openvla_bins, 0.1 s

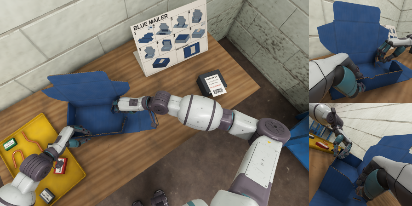R -173 38 961, -45 23 87, -88 -27 -38, 4, tips 22 46 153, 30 70 154, 6 71 155. L -331 162 921, 56 13 82, 11 97 -22, 0, tips 22 -47 152, 31 -64 155, 6 -64 154. Base. Camera 978, 0 -33 -94

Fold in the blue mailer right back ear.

134 127 128 128 126 125 9 128 128 128 128 128 128 128 128 128 128 128 128 128 128 128 0 128 128 128 128 128 128 128 128 128 128 128 128
